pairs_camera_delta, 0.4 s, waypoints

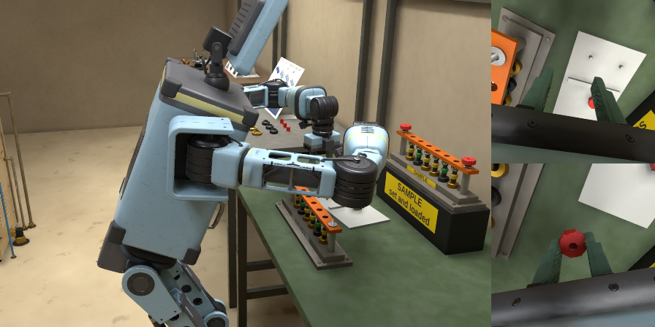R 331 112 1451, 1 93 36, 56 -30 77, 31. L 245 18 1644, 0 93 36, 90 -16 42, 50. Base. Camera 731, 0 -93 -36

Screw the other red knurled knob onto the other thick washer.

R: position x=-69 y=-16 z=-131 rotation rx=-0.4 ry=-8.1 rz=-2.7 grip=-30 | L: position x=+110 y=+75 z=-26 rotation rx=-0.1 ry=-14.9 rz=-6.1 | base forward=+0 left=+0 turn_left=+0.0
